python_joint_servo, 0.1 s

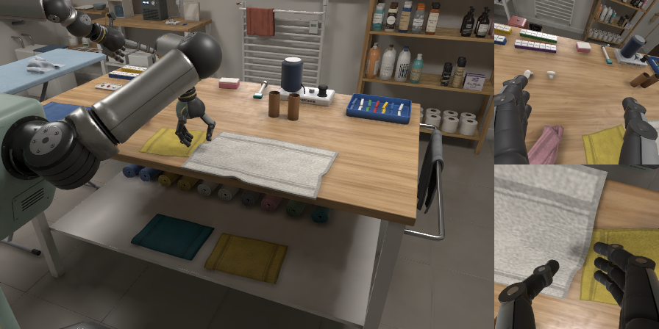R joints -59 146 61 96 -78 15 41, 589 -243 896, 13 -11 -99, -29 95 -14, 49, tips 0 -34 145, 23 32 147, 0 33 146, -23 32 147. L joints 138 24 -124 96 -42 -8 -105, 738 75 1110, 81 -20 -55, -11 -97 20, 126, tips 0 76 145, 23 -74 147, 0 -74 147, -23 -74 147. Torso joints 582. Camera -398 -818 1466, 80 32 -51, 37 -93 -1
right.servo_j([-1.025, 2.555, 1.070, 1.676, -1.368, 0.253, 0.717])
right.gripper.move(0.049)
right.move_thumb(0.000, -0.034, 0.145)
right.move_index(0.023, 0.032, 0.147)
right.move_middle(0.000, 0.033, 0.146)
right.move_ring(-0.023, 0.032, 0.147)
left.servo_j([2.401, 0.419, -2.173, 1.681, -0.731, -0.138, -1.832])
left.gripper.move(0.126)
left.move_thumb(0.000, 0.076, 0.145)
left.move_index(0.023, -0.074, 0.147)
left.move_middle(0.000, -0.074, 0.147)
left.move_ring(-0.023, -0.074, 0.147)
torso.move(0.582)

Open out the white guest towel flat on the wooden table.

right.servo_j([-0.936, 2.550, 0.951, 1.704, -1.260, 0.333, 0.394])
right.gripper.move(0.050)
right.move_thumb(0.000, -0.035, 0.145)
right.move_index(0.023, 0.033, 0.147)
right.move_ring(-0.023, 0.033, 0.147)
left.servo_j([2.402, 0.418, -2.172, 1.679, -0.732, -0.136, -1.832])
torso.move(0.581)
